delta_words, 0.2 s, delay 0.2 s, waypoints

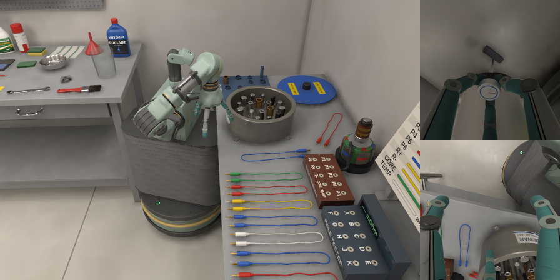R -14 721 1016, 0 100 0, 27 0 96, 142, tips 0 -82 147, 71 41 147, -71 41 147. L 32 1579 1826, -28 96 4, 23 11 -97, 15, tips 0 16 145, 14 -8 145, -13 -7 145. Base. Camera 1707, -2 63 78, 100 2 0

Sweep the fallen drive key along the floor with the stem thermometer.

R right 0 tipaway 0i500500500 L right 6 up 1 near 8 tipright 1 close 14t502477486i472522475m521513486 B500500500
